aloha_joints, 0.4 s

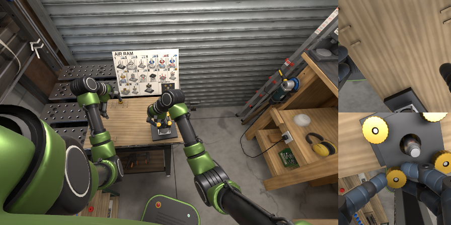R joints -41 25 88 34 -90 126, 463 191 156, 0 0 -100, 20 -98 0, 14, tips 0 -16 144, 12 16 146, -12 14 146. L joints 37 11 114 28 -95 144, 479 453 185, -1 0 -100, 99 -17 -1, 110, tips 0 64 145, 12 -63 147, -12 -63 147. Torso joints 816. Base. Camera 102 24 859, 53 16 -83, 29 -96 0
[0.637, 0.184, 1.996, 0.485, -1.650, 2.506, 0.87, 0.000, 0.064, 0.145, 0.012, -0.063, 0.147, -0.012, -0.063, 0.147, -0.711, 0.432, 1.536, 0.599, -1.579, 2.203, 0.11, 0.000, -0.016, 0.144, 0.012, 0.016, 0.146, -0.012, 0.014, 0.146, 0.816, 0.000, 0.000, 0.000]

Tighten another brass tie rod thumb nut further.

[0.637, 0.183, 1.996, 0.485, -1.650, 2.506, 0.87, 0.000, 0.064, 0.145, 0.012, -0.063, 0.147, -0.012, -0.063, 0.147, -0.736, 0.391, 1.604, 0.456, -1.454, 2.462, 0.00, 0.000, 0.007, 0.133, 0.012, -0.003, 0.139, -0.012, -0.005, 0.138, 0.816, 0.000, 0.000, 0.000]
